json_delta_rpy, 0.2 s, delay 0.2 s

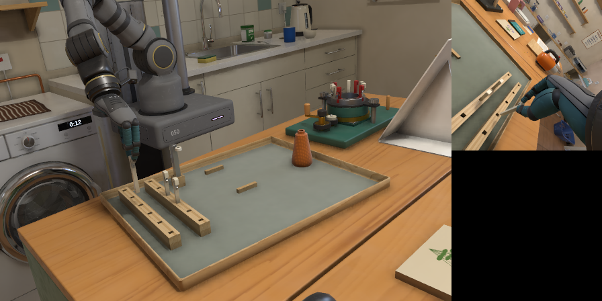R 437 -311 999, 0 -1 -100, 99 -13 0, 1, tips 13 29 104, 14 49 105, 6 38 53. Base. Camera 1102 -629 1264, -72 59 -36, 66 75 -9

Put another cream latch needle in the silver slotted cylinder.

{"arm": {"position": {"x": -0.8, "y": 0.3, "z": 4.3}, "grip": 0.00}}
